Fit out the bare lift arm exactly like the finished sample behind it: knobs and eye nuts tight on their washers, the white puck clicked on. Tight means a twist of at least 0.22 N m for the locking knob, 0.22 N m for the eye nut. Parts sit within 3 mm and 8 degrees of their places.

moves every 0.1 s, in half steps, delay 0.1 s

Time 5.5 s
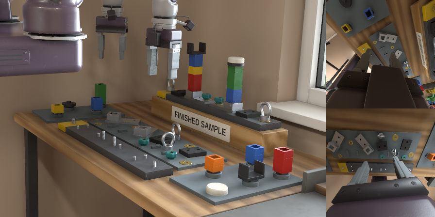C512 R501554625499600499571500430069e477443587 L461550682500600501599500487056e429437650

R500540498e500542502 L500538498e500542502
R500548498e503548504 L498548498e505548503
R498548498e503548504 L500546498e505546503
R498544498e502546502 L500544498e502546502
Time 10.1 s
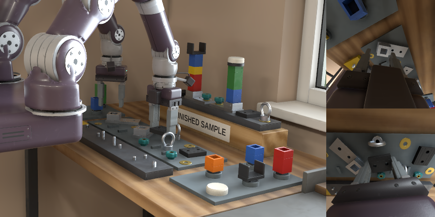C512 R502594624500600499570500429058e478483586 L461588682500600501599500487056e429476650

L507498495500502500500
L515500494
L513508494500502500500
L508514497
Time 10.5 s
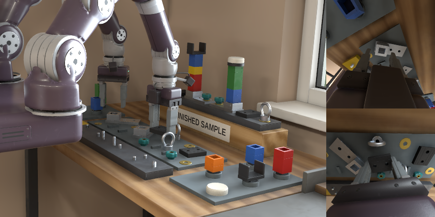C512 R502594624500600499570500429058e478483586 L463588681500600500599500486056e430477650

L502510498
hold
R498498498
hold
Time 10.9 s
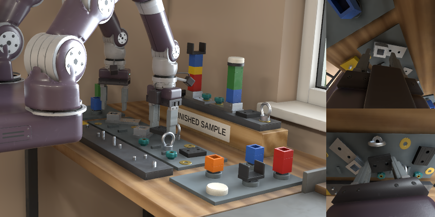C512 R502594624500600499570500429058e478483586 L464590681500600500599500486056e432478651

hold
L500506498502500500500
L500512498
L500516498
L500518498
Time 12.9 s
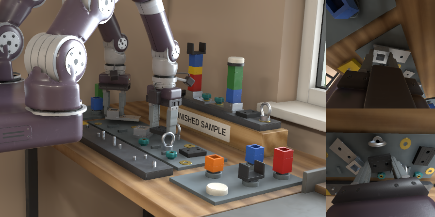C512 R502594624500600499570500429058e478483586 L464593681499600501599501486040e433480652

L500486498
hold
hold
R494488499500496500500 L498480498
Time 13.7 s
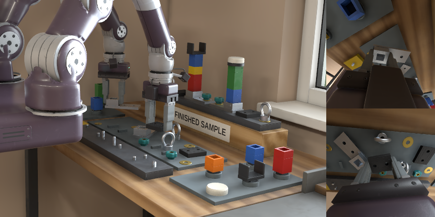C512 R498590625500600499577500436058e474480586 L463583682500600501599500486040e428474649

R419490526500448502500 L452440576500504500500
R417494528500446502500 L444464589500504500500
R417498528500446502500 L441482595500504500500
R417500526500446502500 L441492593502504500500
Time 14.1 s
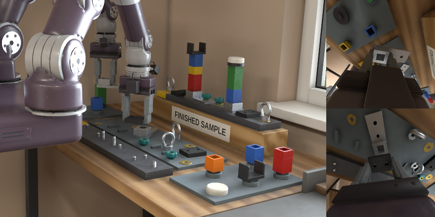C512 R481588631500600499595499469058e464478589 L453571697500600501599500483040e420471653

R417500524500446502500 L442496589502504500500
R415498524502444502500 L450498576
R417498526502446502500 L460500560502502500500
R421502526500448502500 L471502539
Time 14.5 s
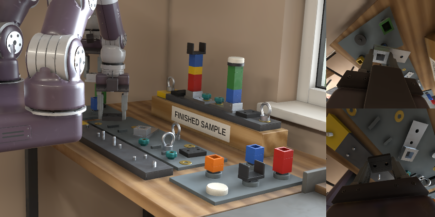C512 R463588638500600499599500511058e454478592 L441570717500600500598500480040e415476663

R425506523500450500500 L483502523502502500500
R436510519502460500500 L494498511
R451512513500470502500 L498496500
R471514508500480502500
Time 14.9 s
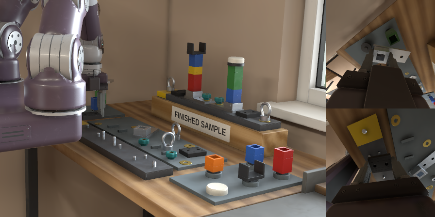C512 R447590643501600499589500545058e445481595 L437572724499600501598501479040e414479667

R484514504502488502500
R492508499
hold
hold
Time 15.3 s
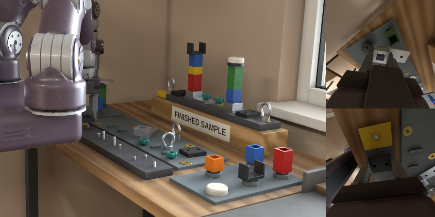C512 R443593645500600499584501555058e443484597 L437572724499600501598501479040e414479667

hold
R500502498
R500506498
R500508498500500498500
R500508498
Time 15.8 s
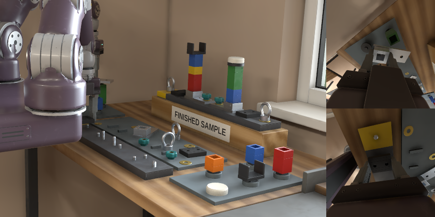C512 R442593645500600499584501554058e443484598 L437572724499600501598501479040e414479667

R500506498
R499504496
R499504496
R500506498
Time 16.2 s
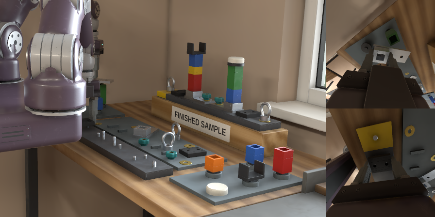C512 R443595645501600499584500554058e443486599 L437572724499600501598501479040e414479667

R500508498
R500510498
R500506498
R500502498
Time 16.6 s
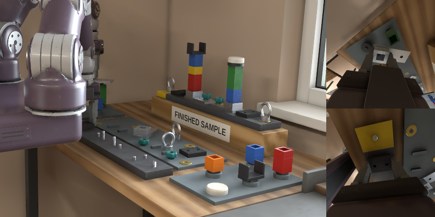C512 R443598645501600499584500554058e443487600 L437572724499600501598501479040e414479667

hold
hold
hold
R500498498500500500515
R500498498500500500512
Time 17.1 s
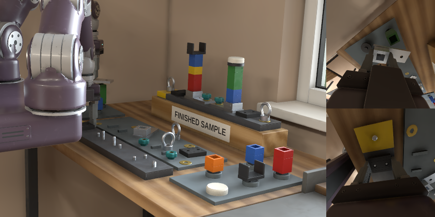C512 R443598645501600499584500554058e443487600 L437572724499600501598501479040e414479667

hold
L499494496
L502488484502504500500
R499496496 L505484465502508500500
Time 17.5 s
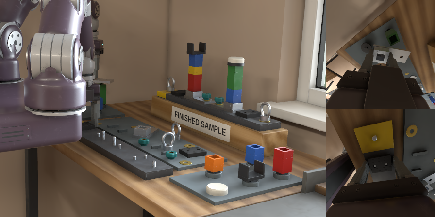C512 R443598645501600499584500554070e443487600 L437572724499600501598501479040e414479667

R499482494 L511484436500514498500
R505468489502504500500 L515488411498520498500
R520460471500520500500 L517490394498524500500
R539460450500538500478 L518492384500528500500
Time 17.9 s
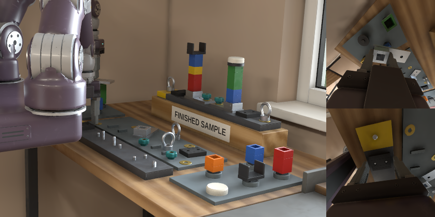C512 R443595644501600499585500553070e443485598 L439570711500600501595500469040e414472659

R551472434500548500500 L517494382500528500500
R558486425500554500500 L517496382498528500500
R562496422500558500500 L520496384498528500500
R564498422498560500500 L519496382498528500500
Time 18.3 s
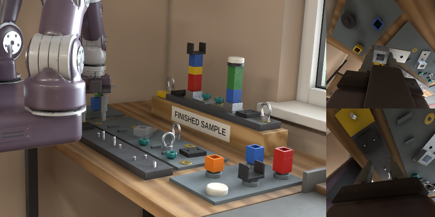C512 R453589631500600500598500522048e449475589 L443570686500600502586501449040e414464644

R564498424498560500500 L517496382496528499500
R566500426498558500500 L517496382496528499500
R568500428498558498500 L517498382498528500500
R571500429498558498500 L518502386498528500500
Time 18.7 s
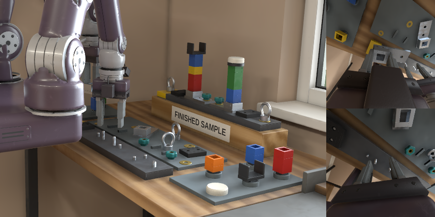C512 R468589615499600500597501477048e458471581 L448570660500600502573501432040e412460630

R573498433500558498500 L517518391498526498500
R575500435500558498500 L514536401498524498500
R578500436498560498500 L510548428498518500500
R578498440498560498500 L506554457496510501500
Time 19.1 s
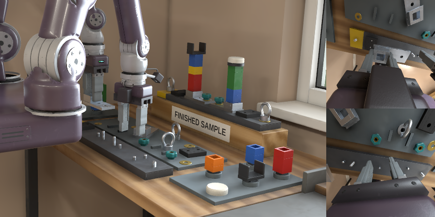C512 R484589601499600500578501437048e468469573 L452575637501600502558501419040e415460622

R581498444498558498500 L503544479
R581500446498558498500 L499528492
R581504446500558498500 L497512496
R575510449500554498500
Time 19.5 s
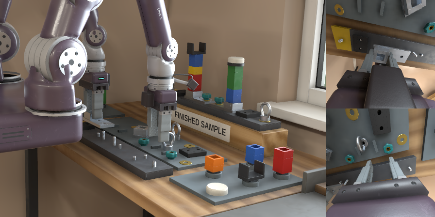C512 R501589588499600500543500410048e478469566 L453585631500600500555500416040e424465622

R563518459498546498500
R548526469498534498500
R530528482500520498500
R513524490500510498500
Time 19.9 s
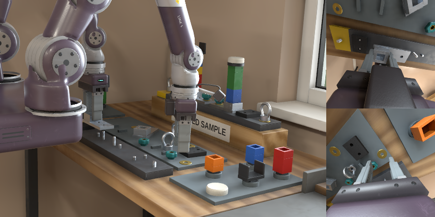C512 R515593579498600500509500400048e488474562 L453586631501600500555500416040e424465622

R503512495
hold
hold
hold
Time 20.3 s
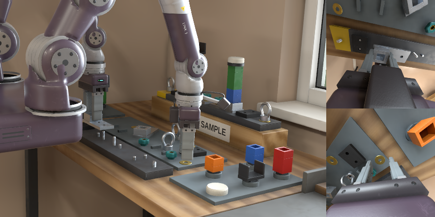C512 R517596578499600500505500400048e490476562 L453586631500600500555500416040e424465622

hold
R498500500
R498498502
hold
R498498500
hold
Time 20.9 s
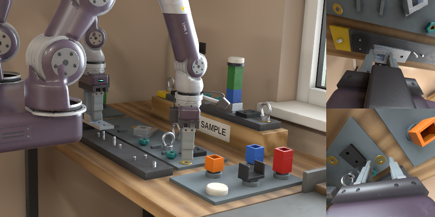C512 R517596579499600500505500400048e490476562 L453586631500600500555500416040e424465622

hold
R498506500500500500490 L498500498500502500500
R498512500 L498504500
R498514500 L500506500
R498516498 L500506500
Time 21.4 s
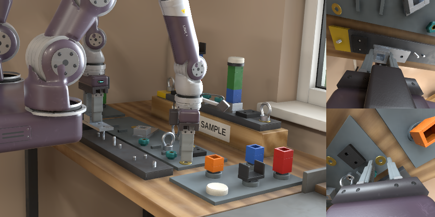C512 R517598579499600500505500400038e491477563 L453587631500600501554500416040e425466623

R498512498e513508508 L498504498e500502502
R498506498e507500505 L498502498e508502503
R498504498e505504505 L498502498e507498503
R500502500500500500497 L498504498
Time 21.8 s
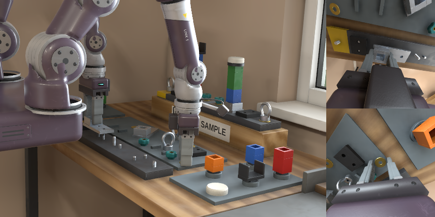C512 R517601578499600500505500400038e493479564 L453589631500600500554500416040e427467623

L500508498
R498500500500498498496 L498514498
L498516500
R498500500500500500497 L498514500
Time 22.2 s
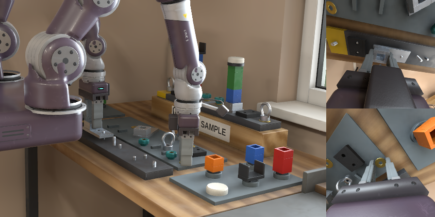C512 R517601579500600499506499400031e493479564 L453592631500600501554500416040e429469624

L498508498
R498500498500500500492 L500502498
hold
hold
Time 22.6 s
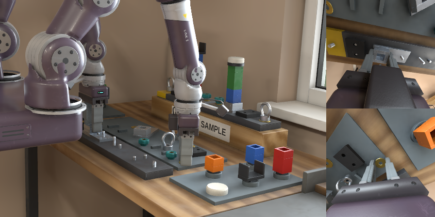C512 R517601579499600499506500400029e493479564 L453594631500600500554500416040e431471624

hold
R500498500
R500488500
R500476500500502500500
R498468498
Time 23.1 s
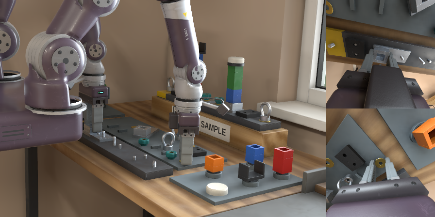C512 R517599579499600499506499400029e493479564 L453594631500600500554500416040e431471624

R496466499
R498478500
R500492500
hold
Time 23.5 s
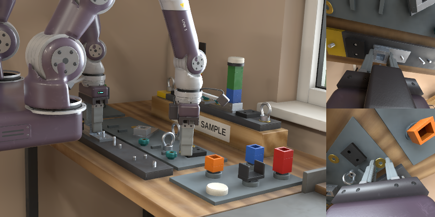C512 R517594579499600499505499400029e490474562 L453594631500600500554500416040e431471624

hold
R498498498
hold
R498498498
R498498498 L498498500
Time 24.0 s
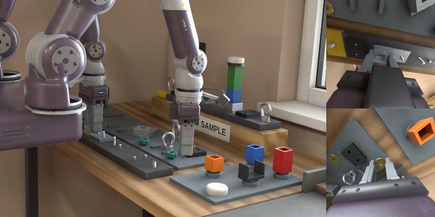C512 R517594579499600499505499400029e490474562 L453594631500600500554500416040e431471624

hold
hold
R493490495500498500500 L498500500500498500514
R484482488500492500500 L498500500500498500512
R468480472500484500500 L498500498
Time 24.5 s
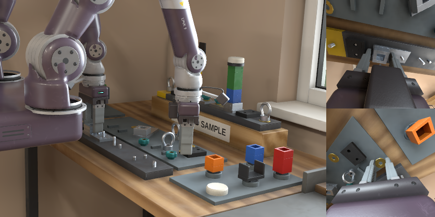C512 R516593578499600499507500400029e489474562 L453595631500600500555500416054e431471625

R454484458500478500500
R442492448500472500500
R440496446498470500500 L498498498
R447500453498474502500 L498484498
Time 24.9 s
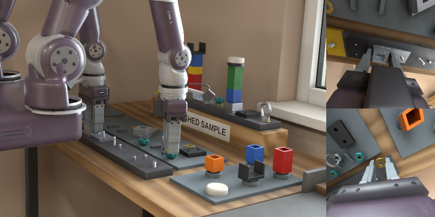C512 R505590568500600500525500403029e484468557 L453595631500600500555500416052e431471625

R456502464498480502500 L502468500
R470504474500486500500 L521452495500502500500
R482506484500492500500 L543442490500504500496
R491504493 L575452485500506500500
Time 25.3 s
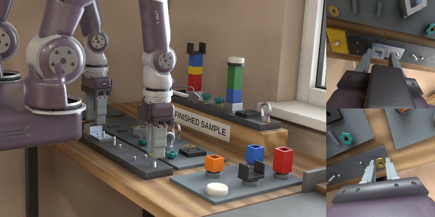C512 R497591561499600500538500408029e481466553 L456586630500600501554500416052e428467623

R498500498 L600472480500508500500
L612486476500508500500
L616494475500508500500
L616498475498508498500
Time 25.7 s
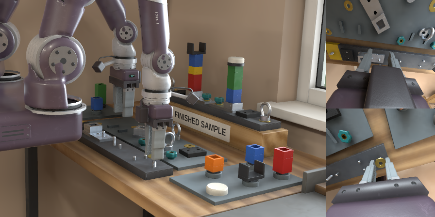C512 R497592561499600500539500408029e481467553 L478581626500600501549501413048e433468619

L614500476498510498500
L614502478500510498500
L612508478499508496500
L606524477499508496500
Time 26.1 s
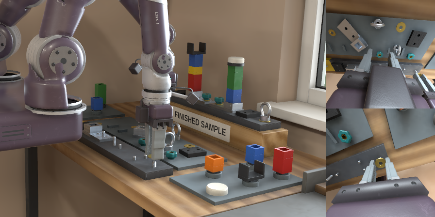C512 R497592561499600500539500408029e481466553 L503581621499600501543501410048e448478617

L594540478499506496500
L569552486500504498500
L539558492500504498500
L518548495
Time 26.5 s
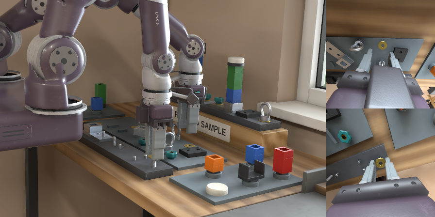C512 R497592561499600500539500408029e481466553 L521590617499600501540501408048e461495615

L506530499
L500514500
L498504500
hold
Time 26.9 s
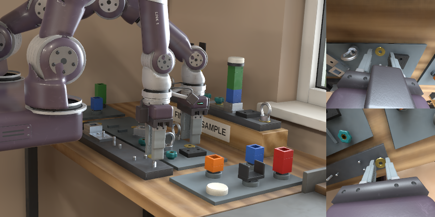C512 R497592561499600500539500408029e481466553 L523596616500600501539501408048e464502614

hold
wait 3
R498498502 L496496503
hold
hold
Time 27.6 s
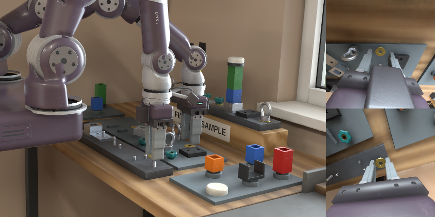C512 R497592561499600500539500408029e481466553 L522596617500600501539501408048e464501615

hold
R498502500 L498506500500500500490
R498508500500498500500 L498512500
R498510500 L498512500
R498508500 L498510500
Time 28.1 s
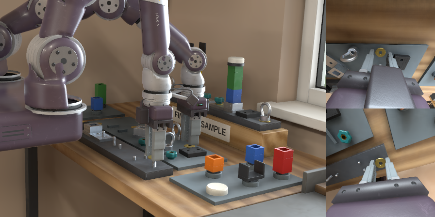C512 R497593561499600500539500408029e482467554 L522598617500600501539501408038e464503615

R498506498 L498508500
R498504498 L498504500
R498504500 L498502500
R496506501 L498502500500500498496
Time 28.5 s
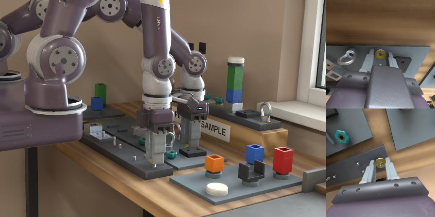C512 R497595561499600500539500408029e484469554 L523600617500600501539501408038e465504615

R498510500
R498514500 L496498501500498500496
R498510500
R498504502 L498498500500500500495
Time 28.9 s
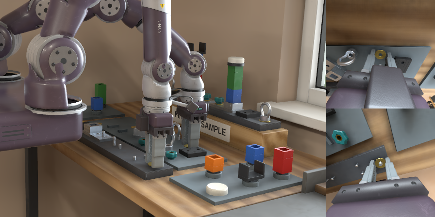C512 R497597561498600500539500408029e486471555 L522600617500600501539501408032e465504615

hold
L498498500500498500490
hold
L498498500500502500500
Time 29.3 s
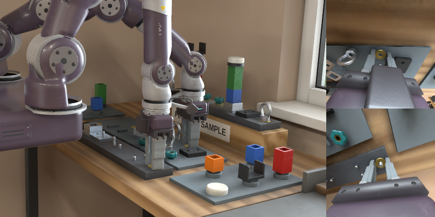C512 R497598561499600500539500408029e486472556 L522600617500600501540501408031e465504615

hold
hold
L498488500
L498474500
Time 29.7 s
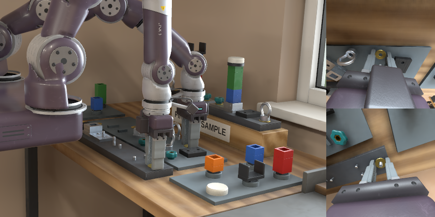C512 R497598561499600500539500408029e486472556 L522600617500600501539501408031e465504615

L498466500
L496466501
L496478501
hold
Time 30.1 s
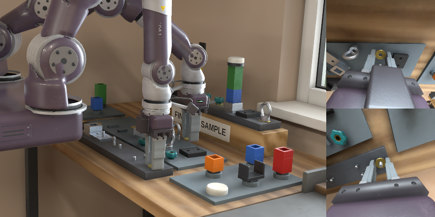C512 R497598561499600500539500408029e486472556 L522594617500600501539501408031e463500615

hold
hold
R498498500500500500514 L492484501
R498498500500500500507 L480470505500498498500
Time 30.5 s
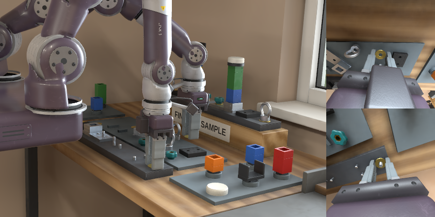C512 R497598561499600500539500408029e486472556 L522593617500600501539501408031e463500615

L450468515500494500500
R496498501500500500503 L419472524500492500500
L399480529500490500500
R498496500500498498500 L387490532500488502500
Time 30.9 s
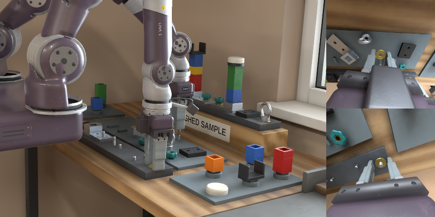C512 R497598561498600500539500408040e486472555 L510587620502600501543500410031e456488616

R498484502 L384496537500488502500
R497470508500502500500 L387500541501488504500
R495462535500510500500 L387500545501488504500
R489462564500518500516 L388498549500488502500
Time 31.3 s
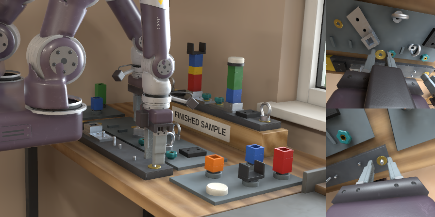C512 R497594563499600500538500408040e483469555 L485587629501600501551500414031e443476621

R487474589500524500500 L391498554500488502500
R485486603500530500500 L393498558500488502500
R483494608500530500500 L395500560502488502500
R483498609502530500500 L396500562502488502500
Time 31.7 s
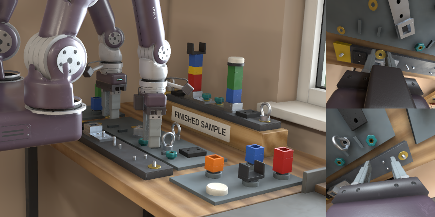C512 R494589583500600498520498402056e476466563 L462586641501600500559499419031e431469627

R485500607502530502500 L402500563502488502500
R485498607502530502500 L408502562503488504500
R483500608502530500500 L421506556501492504500
R485500607504530499500 L438512543502494502500
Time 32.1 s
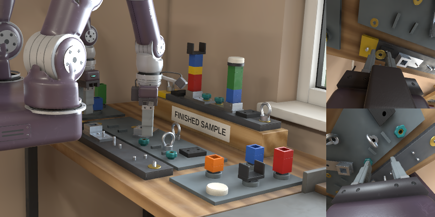C512 R492589606500600497497497400056e472471576 L441587655501600500566499425031e420466635

R485500603504530499500 L459518526502494502500
R486502597502528502500 L480518513
R490502582502524502500 L493510505
R491504564504518499500
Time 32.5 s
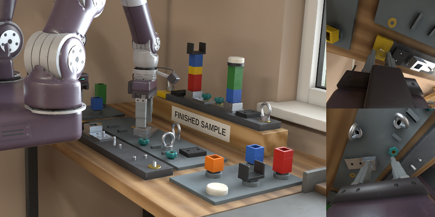C512 R489589629500600498475497403056e469478587 L434591660500600500568500427031e417468641

R492506544504512499500
R496506527502508500500
R498504512
hold
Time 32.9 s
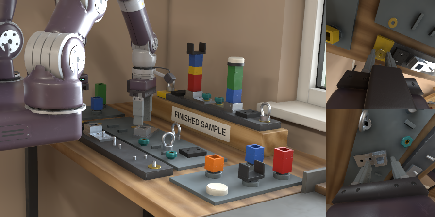C512 R487591637500600498467498406056e468483593 L434591660500600501568500427031e417468641

hold
hold
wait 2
R501498496 L501498496
hold
